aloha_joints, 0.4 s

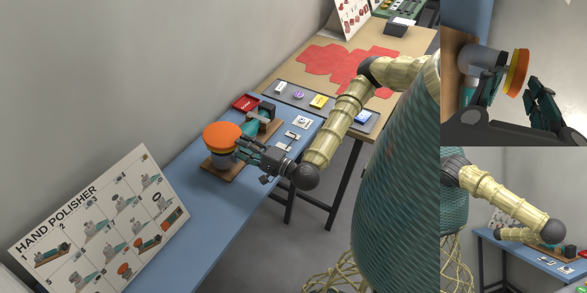R joints 48 49 78 130 -51 91 12, 588 -125 148, 100 0 0, 0 0 100, 51. Torso joints 805. Base. Camera 162 527 929, 44 -55 -71, -80 -59 -4
[0.835, 0.847, 1.353, 2.270, -0.889, 1.586, 0.211, 0.46, 0.805, 0.000, 0.000, 0.000]

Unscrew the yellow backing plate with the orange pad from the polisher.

[0.848, 0.845, 1.376, 2.243, -0.861, 1.553, 0.220, 0.46, 0.806, 0.000, 0.000, 0.000]
